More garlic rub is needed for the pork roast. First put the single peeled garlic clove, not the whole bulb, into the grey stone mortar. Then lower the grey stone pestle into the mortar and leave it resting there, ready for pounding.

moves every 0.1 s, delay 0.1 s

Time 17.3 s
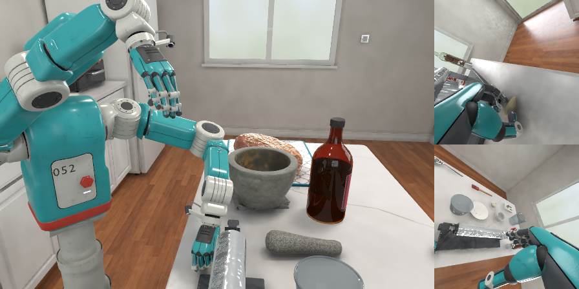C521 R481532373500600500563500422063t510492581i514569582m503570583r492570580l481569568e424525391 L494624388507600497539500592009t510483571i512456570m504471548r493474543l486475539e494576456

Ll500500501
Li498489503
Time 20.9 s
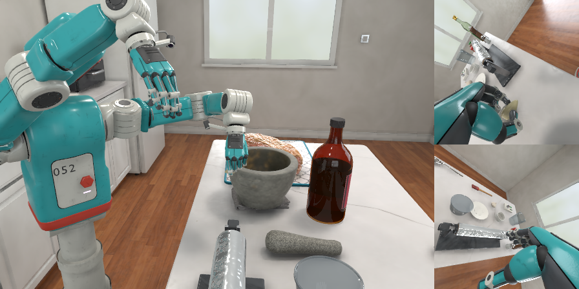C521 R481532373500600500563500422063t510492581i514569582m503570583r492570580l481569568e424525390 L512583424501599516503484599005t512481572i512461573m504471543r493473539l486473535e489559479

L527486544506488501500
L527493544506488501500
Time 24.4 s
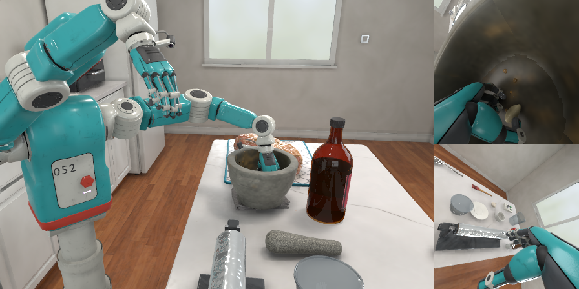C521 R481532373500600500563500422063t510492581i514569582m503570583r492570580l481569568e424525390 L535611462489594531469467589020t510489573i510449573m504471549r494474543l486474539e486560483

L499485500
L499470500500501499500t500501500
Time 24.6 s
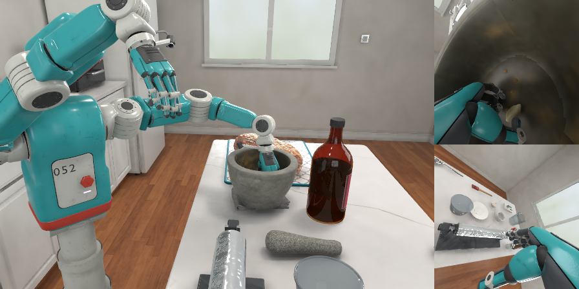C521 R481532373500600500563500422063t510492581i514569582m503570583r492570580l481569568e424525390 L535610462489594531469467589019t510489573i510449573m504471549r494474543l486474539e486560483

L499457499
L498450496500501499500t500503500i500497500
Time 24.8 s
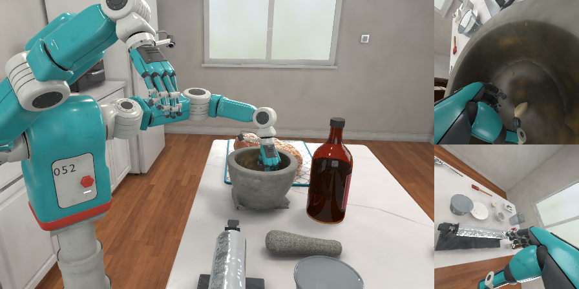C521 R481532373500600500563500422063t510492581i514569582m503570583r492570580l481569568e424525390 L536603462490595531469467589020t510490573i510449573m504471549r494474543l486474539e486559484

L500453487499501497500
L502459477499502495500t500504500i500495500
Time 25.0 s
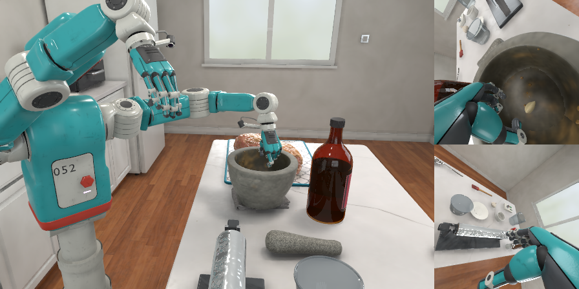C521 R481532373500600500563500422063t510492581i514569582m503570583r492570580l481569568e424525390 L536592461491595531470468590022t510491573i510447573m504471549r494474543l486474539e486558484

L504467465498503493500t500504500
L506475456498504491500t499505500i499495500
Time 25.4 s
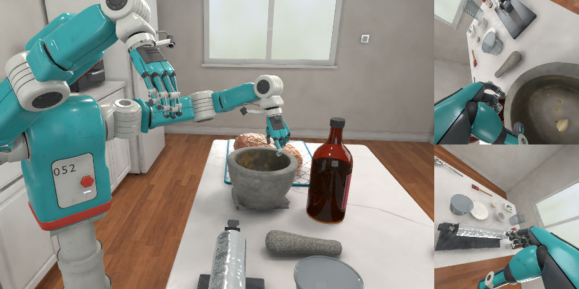C521 R481532373500600500563500422063t510492581i514569582m503570583r492570580l481569568e424525390 L539580445503596529471473592030t510496573i510442573m504471549r494474543l486474539e490559476

L506505449498504489500t500505503i500495503
L506512450497504489500i500495504
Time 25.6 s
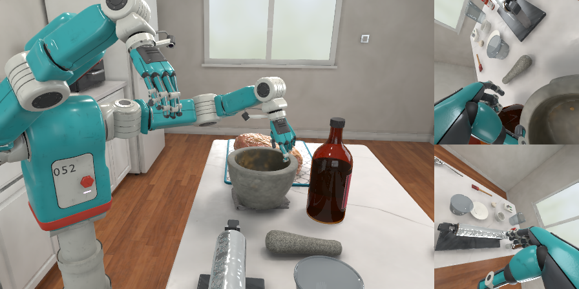C521 R481532373500600500563500422063t510492581i514569582m503570583r492570580l481569568e424525390 L541580434511596527471477593033t510498573i510439574m504471549r494474543l486474539e493560471

L506521452497504490500t501505504i500495503
L506529454498505490500t500504503i500497503
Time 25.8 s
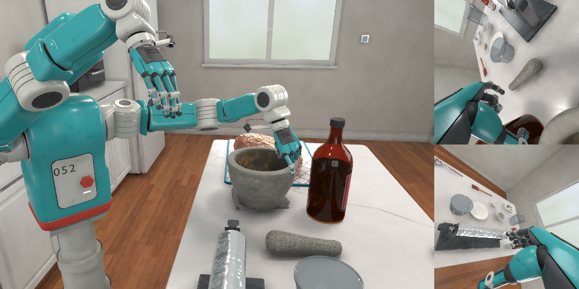C521 R481532373500600500563500422063t510492581i514569582m503570583r492570580l481569568e424525390 L543583423519595525472481594039t510502575i510435577m504471549r494474543l486474539e495562465

L505535459498505490500t500504504i500496503
L503537464497504490500t500504502
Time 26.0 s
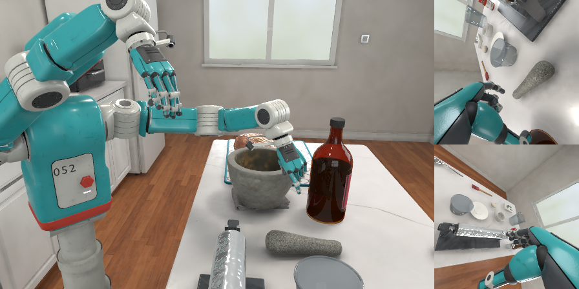C521 R481532373500600500563500422063t510492581i514569582m503570583r492570580l481569568e424525390 L545590414527594523475484595043t510504578i510433578m504471549r494474543l486474539e496564460

L501532471498503491500t500503501e500512482
L500524477498503493500
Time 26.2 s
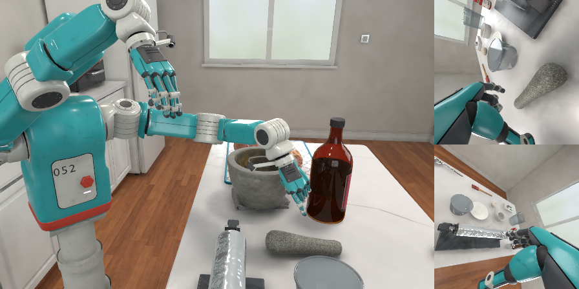C521 R481532373500600500563500422063t510492581i514569582m503570583r492570580l481569568e424525390 L546598406533592520476488596046t510507579i510430580m504471549r494474543l486474539e496568456

L499512487499502496500
L498504496
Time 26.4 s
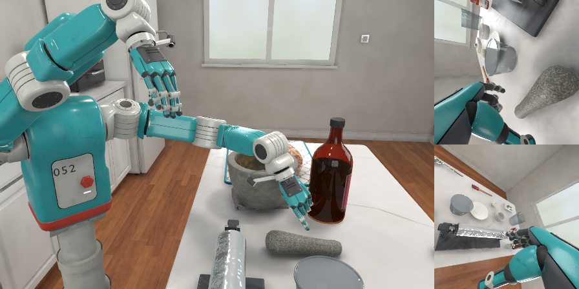C521 R481532373500600500563500422063t510492581i514569582m503570583r492570580l481569568e424525391 L547602402538591519478489597047t510508579i510430580m504471549r494474543l486474539e496570453

hold
hold
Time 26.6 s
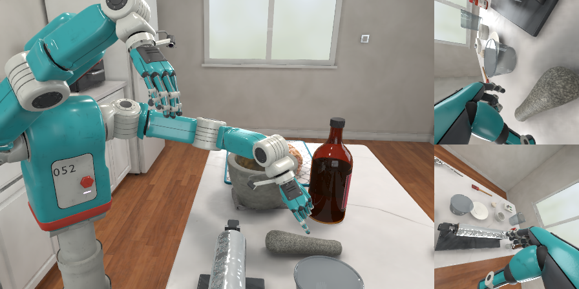C521 R481532373500600500563500422063t510492581i514569582m503570583r492570580l481569568e424525391 L547603401538590519478489597047t510508579i510430580m504471549r494474543l486474539e496570452

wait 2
Lm500500501
Lt500500501i501500501m499499508r500500503
Lt500500502i503500502m499491523r499499517l501502509
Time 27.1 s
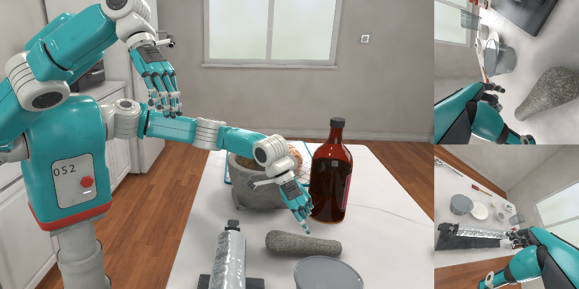C521 R481532373500600500563500422063t510492581i514569582m503570583r492570580l481569568e424525391 L547603401538591519478490597047t510508579i510430580m504471549r494474543l486474539e496570452

Li503500502m499476531r498482533l499494525
Li503501501m499463524r498463532l496473531
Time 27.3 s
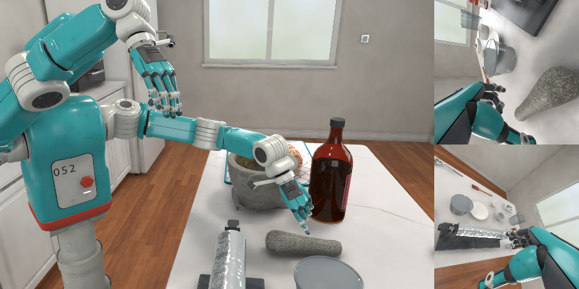C521 R481532373500600500563500422063t510492581i514569582m503570583r492570580l481569568e424525391 L547603401538591519478490597050t510509581i512429581m503468565r493475554l487476545e496570452

Lm499469511r499462519l494459519
Lm500481501l496468505
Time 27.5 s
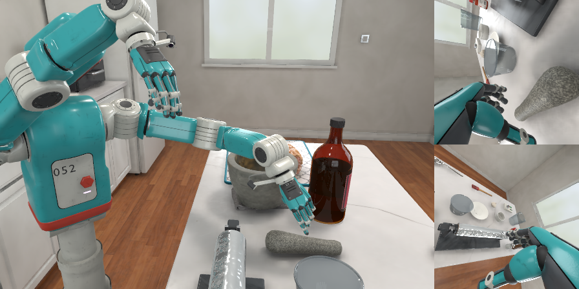C521 R481532373500600500563500422063t510492581i514569582m503570583r492570580l481569568e424525391 L547603401538591519478490597062t510508581i514431582m503443583r492450580l484460571e496570452

Lr500488499l499481495
Lr500493499l500492496
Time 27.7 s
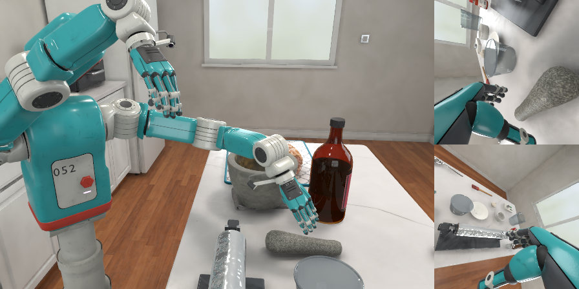C521 R481532373500600500563500422063t510492581i514569582m503570583r492570580l481569568e424525391 L547603401538591519478490597064t510508581i514432583m503432583r492435581l481437571e496570452

L500504500r500496499
L502512500
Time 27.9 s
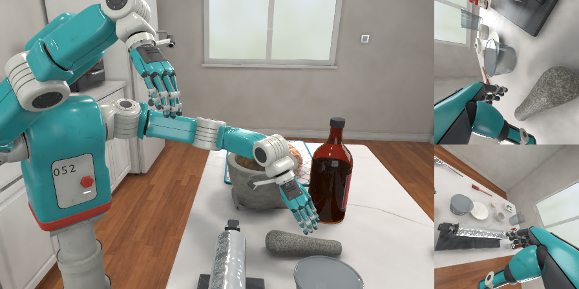C521 R481532373500600500563500422063t510492581i514569582m503570583r492570580l481569568e424525391 L547603401538591519478490597064t510508581i514432583m503431582r492431580l482434569e496570452

L504519499
L505525500
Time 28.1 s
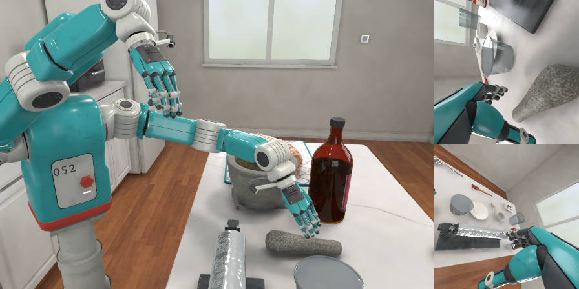C521 R481532373500600500563500422063t510492581i514569582m503570583r492570580l481569568e424525391 L548606401538591519478489597064t510508581i514432583m503431582r492430580l482434569e495571451

L503526500
L501522500
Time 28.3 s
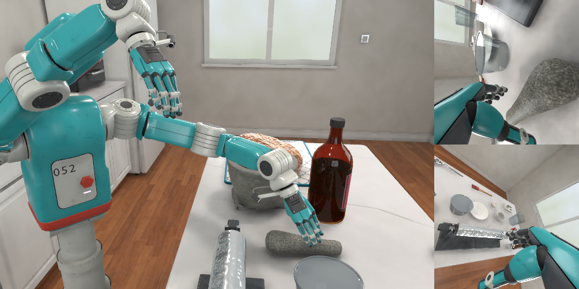C521 R481532373500600500563500422063t510492581i514569582m503570583r492570580l481569568e424525391 L550612401538591519478489597064t510508581i514432583m503431582r492430580l482433569e495573448

L499517500500499499500
L498512501
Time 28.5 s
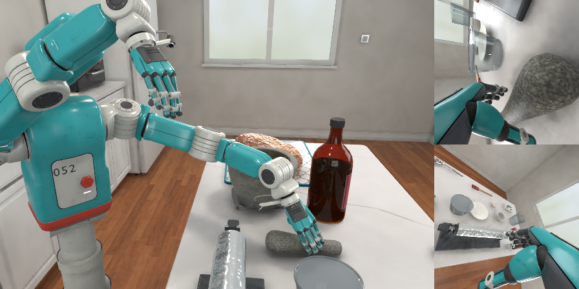C521 R481532373500600500563500422063t510492581i514569582m503570583r492570580l481569568e424525391 L551617401538591519477490597064t510508581i514432583m503431582r492430580l482433569e494575446

L497507501
L497502501
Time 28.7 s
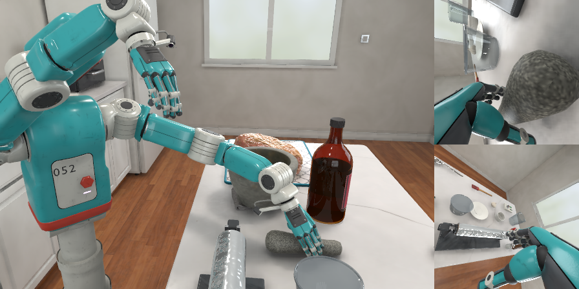C521 R481532373500600500563500422063t510492581i514569582m503570583r492570580l481569568e424525391 L551619401539590519477490597064t510508581i514432583m503431582r492430580l482433569e494576445

hold
hold
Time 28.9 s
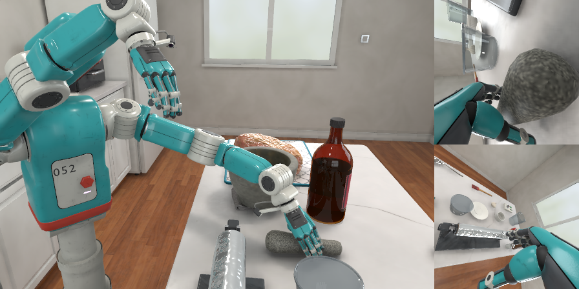C521 R481532373500600500563500422063t510492581i514569582m503570583r492570580l481569568e424525391 L551620401539590519477490597064t510508581i514432583m503431582r492430580l482433569e494577444

Lt500492501i500503500m500506500r500505500l500505502
Li500503500
Li500503500m500506501r500505500l500505502
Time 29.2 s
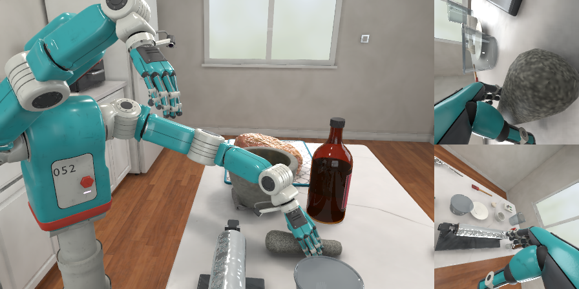C521 R481532373500600500563500422063t510492581i514569582m503570583r492570580l481569568e424525391 L551620401539590519477490597060t510504582i514435583m503434582r492433580l482437570e494577444

L497499501t500496500i500501499m500506500r500505500l500505501
Lt500496500i500500499r500506500l500504500
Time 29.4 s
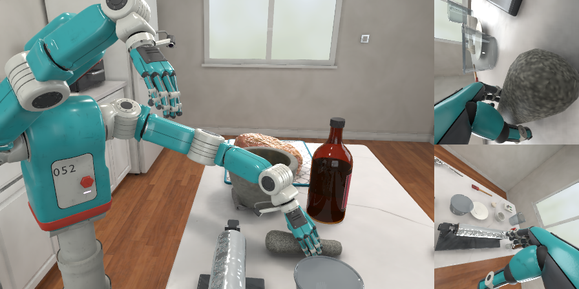C521 R481532373500600500563500422063t510492581i514569582m503570583r492570580l481569568e424525391 L551620401539590519477490597053t510500582i514438584m503437583r492436580l482441572e494577444

Lt500496500i500499499m500505500r500505500l500503500
Lt500496500i500498498m500505500r500505500l499501499
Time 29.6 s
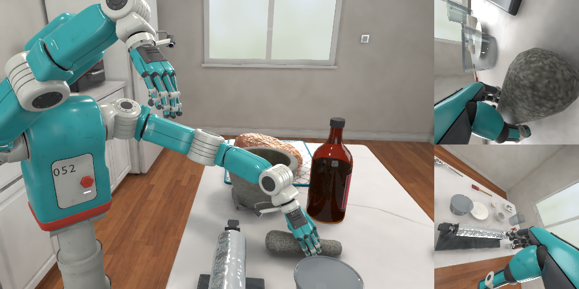C521 R481532373500600500563500422063t510492581i514569582m503570583r492570580l481569568e424525391 L551620401539590519477490597048t510498582i514440585m503441582r492440580l483446573e494577444

Lt500496500m500505500r500505500
Lt500496500m500505500r500505500l499495499
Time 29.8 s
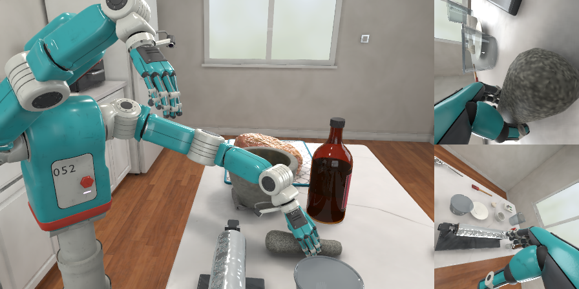C521 R481532373500600500563500422063t510492581i514569582m503570583r492570580l481569568e424525391 L551620401539590519477490597044t510495582i514439584m503444583r492442580l482446573e494577444

Lt500501500i500502499m499500500r500500501l500494499
Lt500501500i500505500
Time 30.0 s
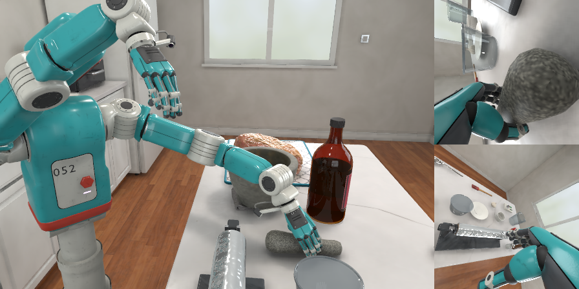C521 R481532373500600500563500422063t510492581i514569582m503570583r492570580l481569568e424525391 L551620401539590519477490597044t510495582i514438583m503445583r492443580l481443572e494577444

Li500506500
Li500506500r500499499
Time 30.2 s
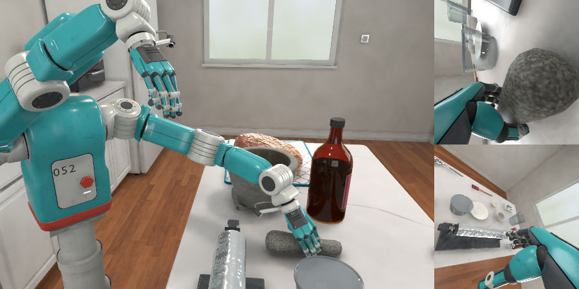C521 R481532373500600500563500422063t510492581i514569582m503570583r492570580l481569568e424525391 L551620401539590519477490597043t510496582i514442583m502444583r492442581l482442572e494577444

Li500505500
Li500505500
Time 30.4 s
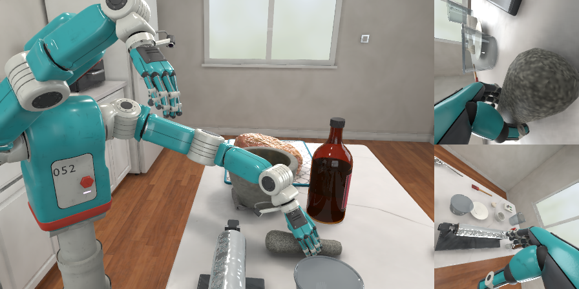C521 R481532373500600500563500422063t510492581i514569582m503570583r492570580l481569568e424525391 L551620401539590519477490597041t510496582i514445583m502444583r492441580l482442572e494577444

Li500505500
L496498501i500505500
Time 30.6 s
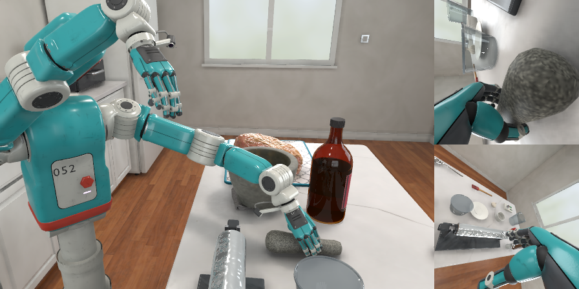C521 R481532373500600500563500422063t510492581i514569582m503570583r492570580l481569568e424525391 L551620401539590519477490597040t510496582i514448583m502444583r492441580l482442572e494577444

L495497501t500499500i500501500r500501500
Lt500490500i500504500m500503500r500502500
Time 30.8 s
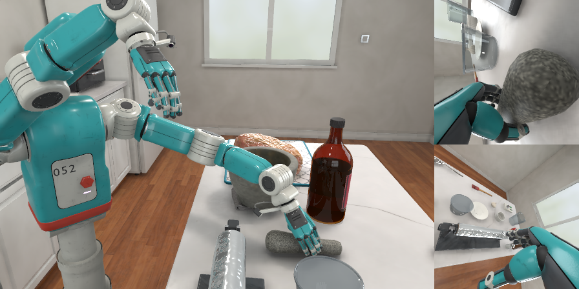C521 R481532373500600500563500422063t510492581i514569582m503570583r492570580l481569568e424525391 L551620401539590519477490597040t510496582i514449583m502444583r492441580l482442572e494577444

Lt501483498i500508498m501505499r500503500
Lt501487499i500507499
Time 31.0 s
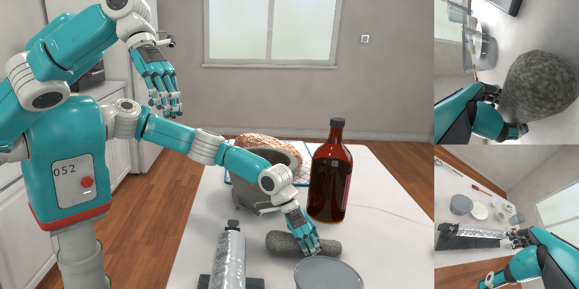C521 R481532373500600500563500422063t510492581i514569582m503570583r492570580l481569568e424525391 L551620401539590519477490597037t510494582i514449583m502444583r492442580l482442572e494577445

Lt502487498i500509498m500505499r500503500
L495498500500500500500t502484497i499510498m500506499r500504500l499500500
L489498499499500502500t502482497i499511498
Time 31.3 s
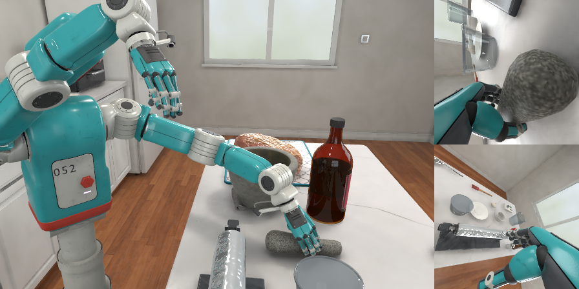C521 R481532373500600500563500422063t510492581i514569582m503570583r492570580l481569568e424525391 L551620401539590519477490597036t509492582i514449583m503444583r492442580l482442572e494577445

L482498497499500504500t502481497i499512498m500506499
L475498494498499507500t502479496i500515497m500509499r501504500l500499500
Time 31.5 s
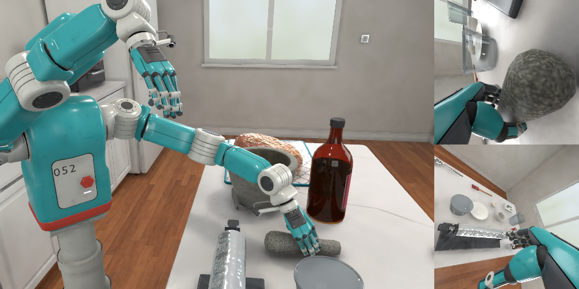C521 R481532373500600500563500422063t510492581i514569582m503570583r492570580l481569568e424525391 L550620400537591518477490597035t510492582i514450583m503445582r491443580l482443573e494577446

L469498492497498508500t502478495
L467499491497498509500t501481496i500513497m500507499
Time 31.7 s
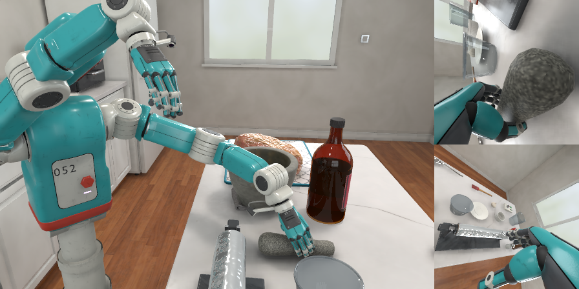C521 R481532373500600500563500422063t510492581i514569582m503570583r492570580l481569568e424525390 L545620399533593518477490597034t510492582i513450583m502446583r491444580l482443573e494577448

L467499492497499509500t501485498i500510498m500506499r500502500
L469499492497499510500m500505499
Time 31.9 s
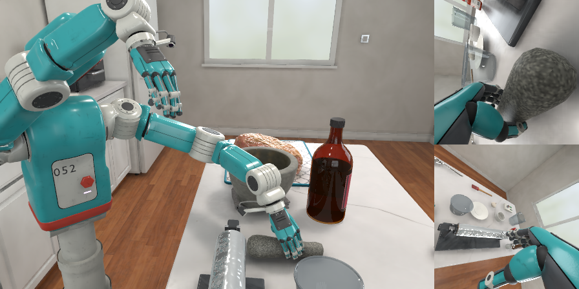C521 R481532373500600500563500422063t510492581i514569582m503570583r492570580l481569568e424525390 L539620397527595516476491597034t510492582i514451583m502446583r492444580l482442572e494578451

L473499493497499511500t501484497
L480499495496498513500
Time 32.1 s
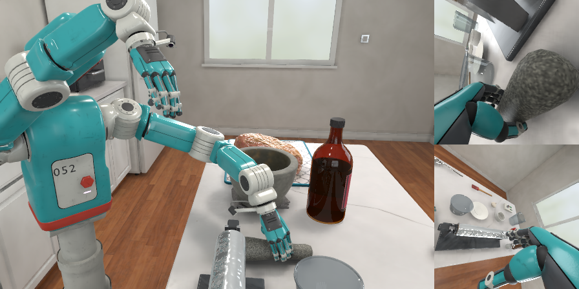C521 R481532373500600500563500422063t510492581i514569582m503570583r492570580l481569568e424525391 L532620395520597514477491597034t510493582i514451583m502447583r492444580l482442572e493578453

L488499497495498515500
L493500499495498517500
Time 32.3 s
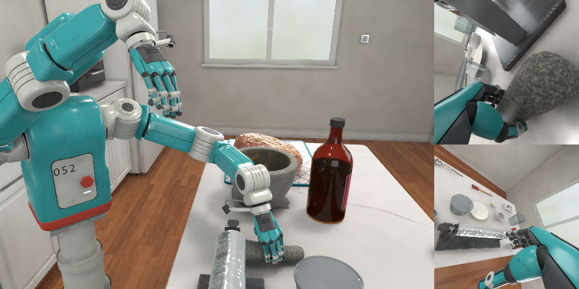C521 R481532373500600500563500422063t510492581i514569582m503570583r492570580l481569568e424525391 L528620394511599512476491597034t510493582i514451583m502447583r492444580l482442572e493578453

L496500500495498518500
L497500500494497517500
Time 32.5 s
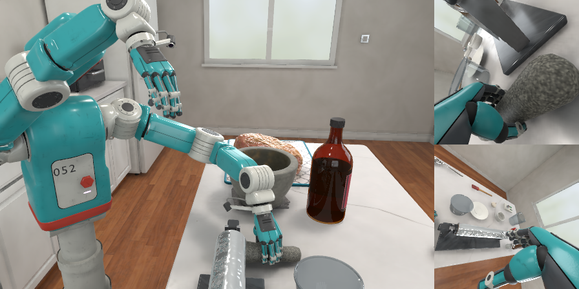C521 R481532373500600500563500422063t510492581i514569582m503570583r492570580l481569568e424525391 L527620394499600508476492597034t509492582i514451583m502447582r492444580l482442572e493579452

L497500500494497516500t504482497i499512497
L496500501495498514500t504480496i499512497m500504499r500502500l500501500
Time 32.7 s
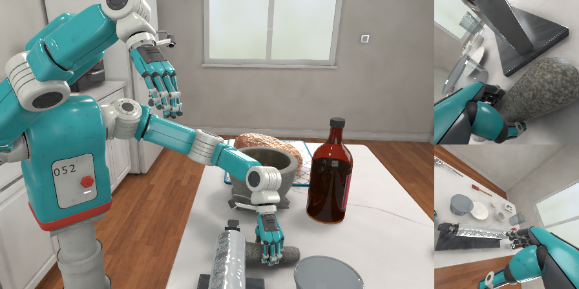C521 R481532373500600500563500422063t510492581i514569582m503570583r492570580l481569568e424525391 L526620393486599504475493597033t509492582i514451583m502448582r492445580l482441572e493579450

L496500501497499511500t505478495i500513496m500504499r500503500l499502501
L496500500498499507500l498503501
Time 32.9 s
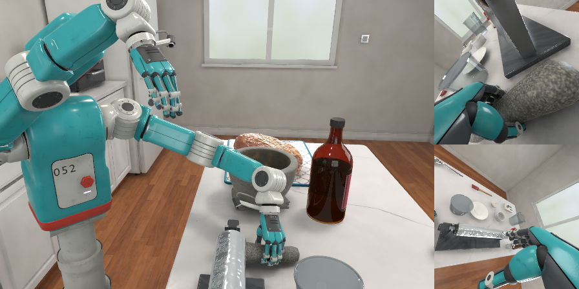C521 R481532373500600500563500422063t510492581i514569582m503570583r492570580l481569568e424525390 L526620393475597500474493596032t508492582i513451583m502448582r492445580l483440572e493580447

Lt505477494i500515496m500505499r500503500
L497499501t505477495m500505500r500503500
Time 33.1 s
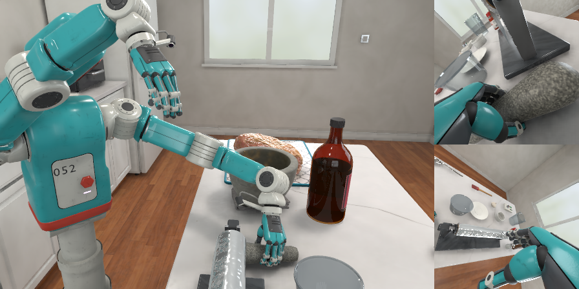C521 R481532373500600500563500422063t510492581i514569582m503570583r492570580l481569568e424525390 L526621393470595498474493596031t509491582i514451583m502449582r492447580l482440572e493580445

hold
Lt504472492i500518495m501506499r500503500
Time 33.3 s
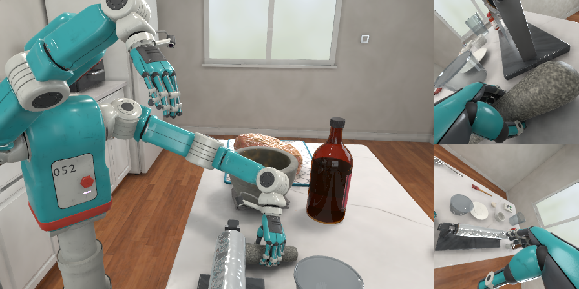C521 R481532373500600500563500422063t510492581i514569582m503570583r492570580l481569568e424525391 L525621393469595498474494596031t510491582i513451583m502450582r492448580l482441572e493580445

Lt506459479i500526489m501510497r500506499l499504501
L497498501t507454469i500531485m501513495r500507499l499505501
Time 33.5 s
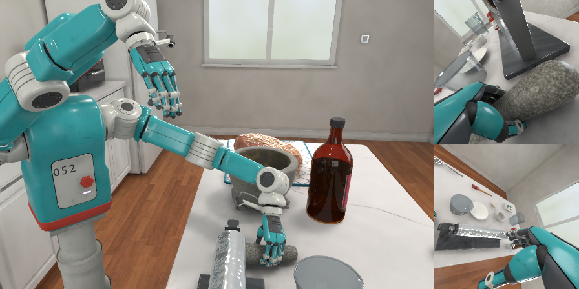C521 R481532373500600500563500422063t510492581i514569582m503570583r492570580l481569568e424525391 L525621393469595498474494596030t510491582i513451583m502450583r492448580l482441572e493580445

L497493502t507454468i500531484r500507499
L497485504t507455467i500533482m500515494r500507499
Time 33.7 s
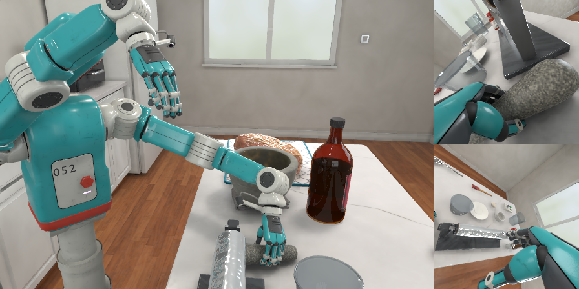C521 R481532373500600500563500422063t510492581i514569582m503570583r492570580l481569568e424525391 L525621393469595498474493596028t511489582i513451583m503451582r492450580l482443572e493580445

L499472508t506460470i500536480m500514496r500506499l499504501
L501462514500500499500t504465473m500508498r500505499
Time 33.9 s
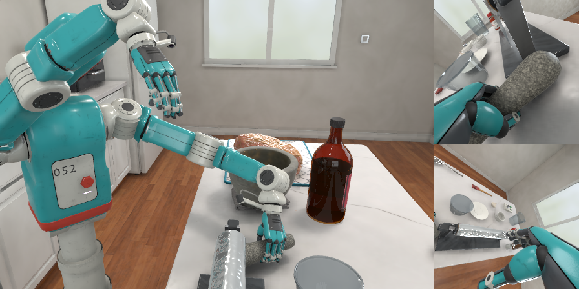C521 R481532373500600500563500422063t510492581i514569582m503570583r492570580l481569568e424525391 L526619394469595498474493596014t513478580i512452582m503458580r492455579l481444573e493579447

L503454521500500497500i500536480r500505499l500504500e506480518
L503451526501500495500e505477521
